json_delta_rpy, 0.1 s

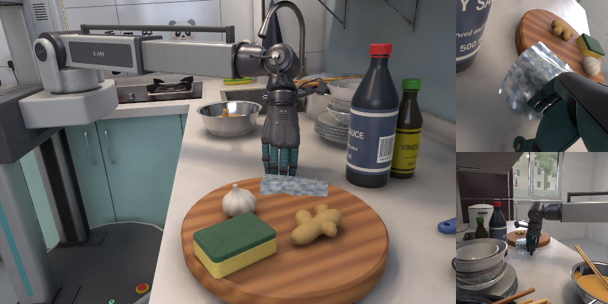R 654 -486 839, 2 15 -99, -20 -97 -16, 50, tips 15 15 122, 21 80 123, 4 80 122, -12 81 120, -28 82 106. Camera 499 -1130 1141, 4 93 -36, 100 -6 -6

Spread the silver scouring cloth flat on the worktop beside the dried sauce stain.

{"arm": {"position": {"x": -0.6, "y": 9.8, "z": -0.3}, "rotation": {"roll": -0.3, "pitch": 0.0, "yaw": 0.5}, "grip": 0.54}}
